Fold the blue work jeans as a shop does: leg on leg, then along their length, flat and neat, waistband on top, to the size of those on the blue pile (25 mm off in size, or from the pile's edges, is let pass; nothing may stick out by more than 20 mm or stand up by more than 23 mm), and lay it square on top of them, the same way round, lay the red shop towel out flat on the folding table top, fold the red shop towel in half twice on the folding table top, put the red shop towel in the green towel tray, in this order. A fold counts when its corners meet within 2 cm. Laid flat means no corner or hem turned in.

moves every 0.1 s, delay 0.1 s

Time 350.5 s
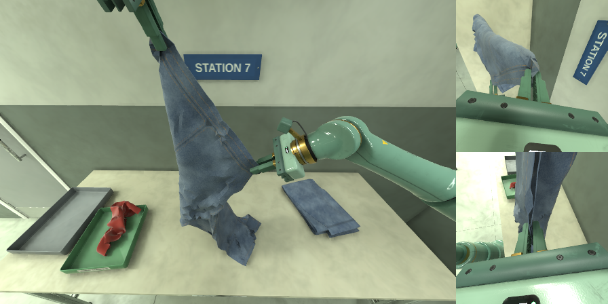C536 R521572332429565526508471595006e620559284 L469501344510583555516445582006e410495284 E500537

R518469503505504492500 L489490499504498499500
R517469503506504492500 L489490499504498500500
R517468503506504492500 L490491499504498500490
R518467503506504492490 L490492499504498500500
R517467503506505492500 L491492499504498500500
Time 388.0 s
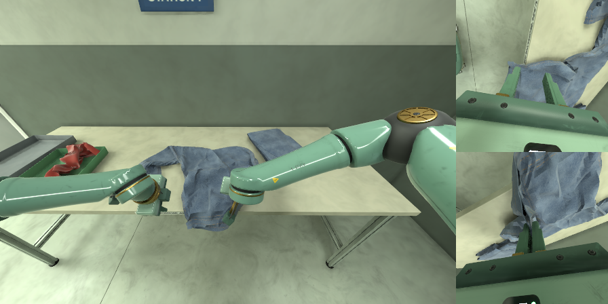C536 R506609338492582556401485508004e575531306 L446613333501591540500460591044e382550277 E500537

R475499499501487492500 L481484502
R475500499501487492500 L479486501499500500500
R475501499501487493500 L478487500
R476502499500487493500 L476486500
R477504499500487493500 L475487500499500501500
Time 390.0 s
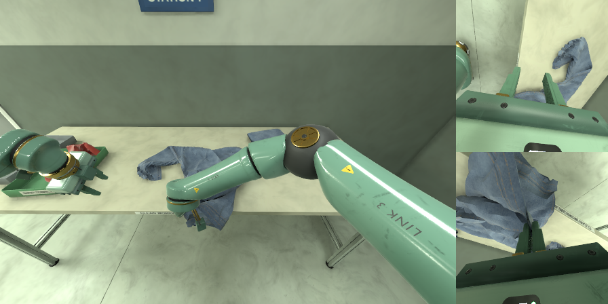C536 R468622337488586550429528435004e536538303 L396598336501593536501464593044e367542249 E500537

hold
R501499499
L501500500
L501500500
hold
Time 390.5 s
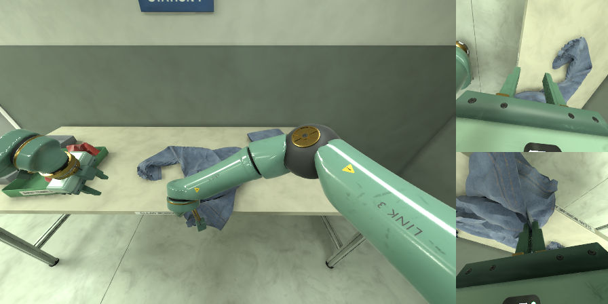C536 R468622337488586550429528436004e537538303 L397598336501593536501464593044e367542249 E500537

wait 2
R499500499500499499500
R496503497500494496500
R492507495501489494500e493509498
R489510493501487493500e493514498
R489511493500486492500
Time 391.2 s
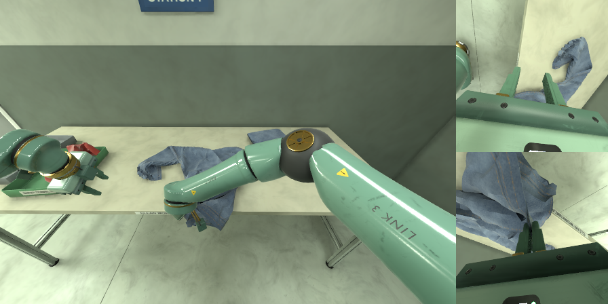C536 R465624335488586549440533427004e534541302 L397598336501593536501464593044e367542249 E500537

R490512494500486492500
R490513495501486493500
R492514495500488494500
R493514496499490495500
R494516497499492496500e496518497
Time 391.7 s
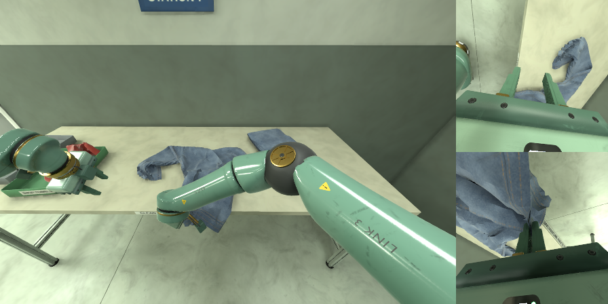C536 R461632332489588546462539416004e528546299 L397598336501593536501464593044e367542249 E500537

R494519497499493497500
R496521498499494498500e497523496
R497520499499494498500
R498513499500496499500
hold
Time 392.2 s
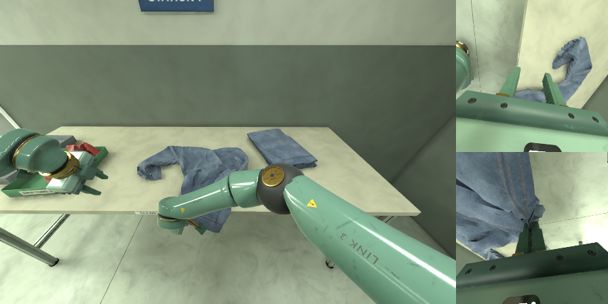C536 R459642332488589544473539412004e526555297 L397598336501593536501464593044e367542249 E500537

R500500499500499500500
hold
hold
hold
R499501496500500500514
R498503493500500500531
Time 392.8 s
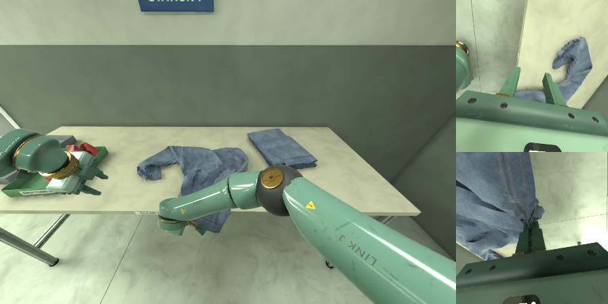C536 R458642331488589544474539412018e526556297 L397598336501593536501464593044e367542249 E500537

R498504491e499505499
R499503491500500500515
R499502493
R498500494e500505499
R498500495
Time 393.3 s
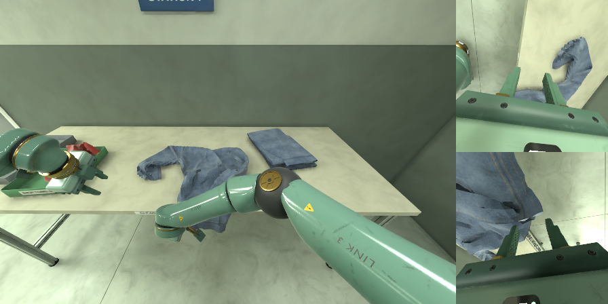C536 R457643327488589544474540412050e526557296 L397597336501593536501464593044e367542249 E500537

R500497498500501500500
R502482496498506502500
R504466494497511504500
R506462494496513506500
R507467496496514506500 L501499499
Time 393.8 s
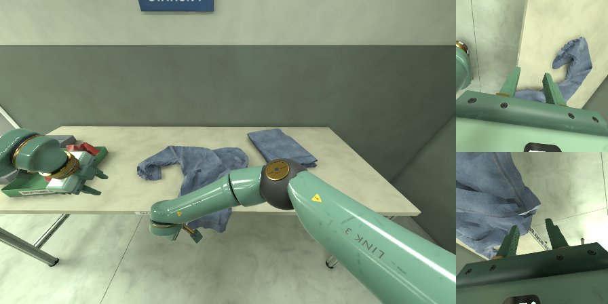C536 R459632325488590542461535415050e529550299 L397598336501593536501464593044e367542249 E500537

R509474499497516506500
R510479500498517506500
R512483501498518506500
R512485502499518506500
R513487503499518506500e513497505
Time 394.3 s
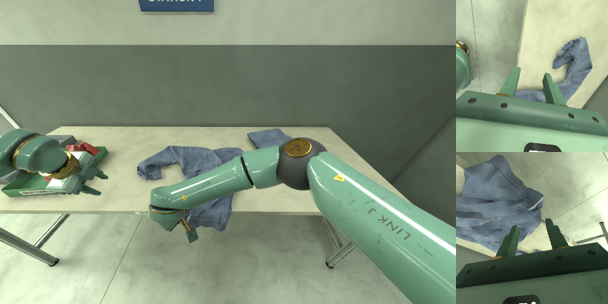C536 R464621325491591541433525430050e535543302 L397597336501593536501464593044e367542249 E500537

R514487503498518506500
R515488503498517506500
R516488504499517506500
R517490504499518506500
R517492504498518506500
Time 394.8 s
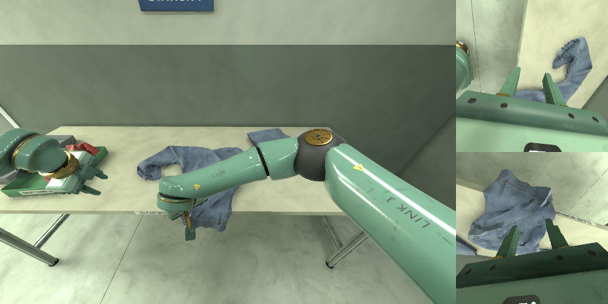C536 R472615327494591541411514456050e543541305 L397597336501593536501464593044e367542249 E500537

R517492505498517505500
R518492506499517505500
R517492506499518506500
R517492506499518506500
R517492505498518506500
